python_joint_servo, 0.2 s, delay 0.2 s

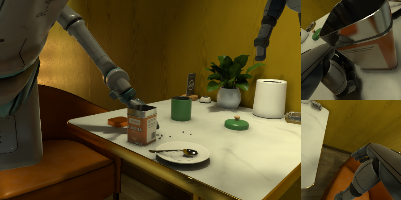R joints 157 62 50 113 67 91 -155, 514 -250 1047, 0 0 -100, 99 -15 0, 93, tips 15 -10 122, 21 103 119, 4 105 123, -13 105 119, -28 102 98. L joints 149 43 -3 122 136 3 160, 475 242 746, -5 -3 -100, -87 50 2, 1, tips 18 -33 104, 19 -62 104, 7 -36 86, -9 -31 78, -18 -32 70. Torso joints 678. Camera 107 -544 1058, 44 88 -21, 90 -44 2
right.servo_j([2.738, 1.086, 0.865, 1.966, 1.167, 1.592, -2.700])
right.gripper.move(0.093)
right.move_thumb(0.015, -0.010, 0.122)
right.move_index(0.021, 0.103, 0.119)
right.move_middle(0.004, 0.105, 0.123)
right.move_ring(-0.013, 0.105, 0.119)
right.move_little(-0.028, 0.102, 0.098)
left.servo_j([2.607, 0.753, -0.047, 2.124, 2.377, 0.052, 2.793])
left.gripper.move(0.001)
left.move_thumb(0.018, -0.033, 0.104)
left.move_index(0.019, -0.062, 0.104)
left.move_middle(0.007, -0.036, 0.086)
left.move_ring(-0.009, -0.031, 0.078)
left.move_little(-0.018, -0.032, 0.070)
torso.move(0.678)

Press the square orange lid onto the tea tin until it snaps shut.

right.servo_j([2.736, 1.083, 0.866, 1.965, 1.169, 1.591, -2.699])
left.servo_j([2.603, 0.767, -0.048, 2.115, 2.369, 0.061, 2.783])
left.move_index(0.018, -0.063, 0.105)
left.move_ring(-0.009, -0.031, 0.077)
left.move_little(-0.018, -0.033, 0.071)
